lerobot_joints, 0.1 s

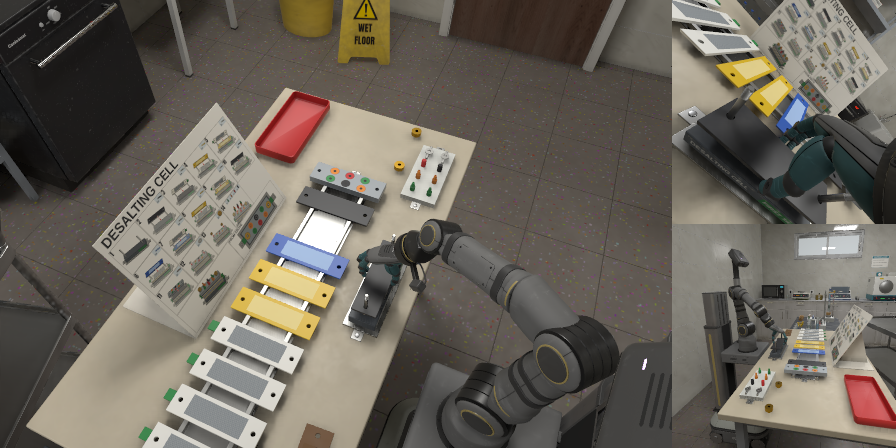R joints 14 -18 -28 130 25 41 -57, 342 -174 61, 0 2 -100, 100 -2 0, 51, tips 11 5 104, 18 69 105, 3 69 105. Torso joints 385. Base. Camera 190 391 1033, 24 -54 -80, -92 -40 0
{"j1.pos": 14.1, "j2.pos": -18.3, "j3.pos": -28.3, "j4.pos": 130.5, "j5.pos": 24.6, "j6.pos": 40.6, "j7.pos": -56.8, "grip.pos": 63, "thumb_x.pos": 11.1, "thumb_y.pos": 5.5, "thumb_z.pos": 104.2, "index_x.pos": 17.9, "index_y.pos": 69.0, "index_z.pos": 105.1, "middle_x.pos": 3.3, "middle_y.pos": 69.4, "middle_z.pos": 104.9, "t1.pos": 385.1, "forward.pos": 0.0, "left.pos": 0.0, "turn_left.pos": 0.0}

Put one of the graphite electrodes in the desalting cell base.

{"j1.pos": 12.5, "j2.pos": -16.8, "j3.pos": -30.5, "j4.pos": 133.0, "j5.pos": 27.5, "j6.pos": 37.3, "j7.pos": -60.8, "grip.pos": 45, "thumb_x.pos": 11.5, "thumb_y.pos": 21.6, "thumb_z.pos": 103.2, "index_x.pos": 17.7, "index_y.pos": 62.5, "index_z.pos": 104.3, "middle_x.pos": 3.4, "middle_y.pos": 62.5, "middle_z.pos": 103.6, "t1.pos": 385.1, "forward.pos": 0.1, "left.pos": 0.3, "turn_left.pos": 0.0}
